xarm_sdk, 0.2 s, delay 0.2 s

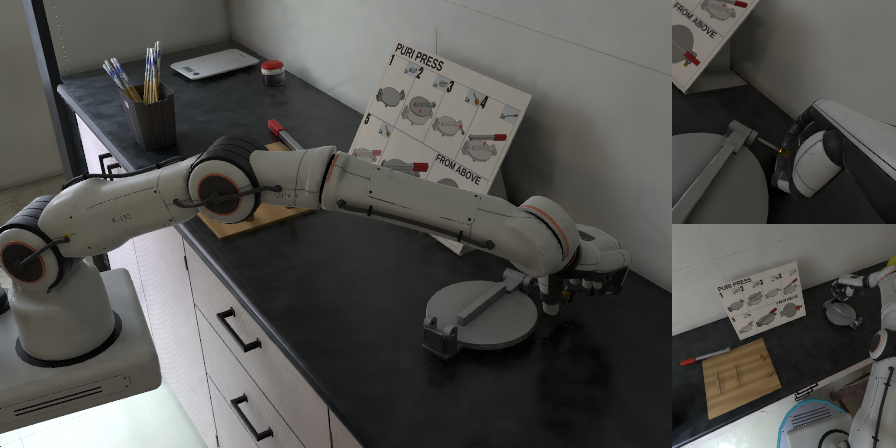R 799 -325 21, 14 18 -97, 89 40 21, 2, tips 25 49 154, 26 81 156, 9 63 92, -15 60 82, -31 58 74. Base. Camera 107 -1233 798, 29 82 -49, 93 -36 -6
arm.set_servo_cartesian([799.1, -325.1, 21.1, 168.0, -6.0, 115.4])
arm.set_gripper_position(13)
arm.move_thumb(24.9, 48.8, 154.5)
arm.move_index(26.0, 81.2, 156.4)
arm.move_middle(9.2, 63.3, 91.6)
arm.move_ring(-14.6, 59.6, 81.6)
arm.move_little(-30.7, 58.3, 74.2)
base.move(0.0, 0.0, 0.0)

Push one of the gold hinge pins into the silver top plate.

arm.set_servo_cartesian([797.5, -321.5, 21.6, 168.0, -6.0, 115.5])
arm.set_gripper_position(3)
arm.move_thumb(25.5, 52.0, 153.3)
arm.move_index(25.9, 78.1, 155.2)
arm.move_ring(-14.9, 60.0, 81.3)
arm.move_little(-30.0, 58.2, 74.2)
base.move(-0.2, -0.1, 0.0)
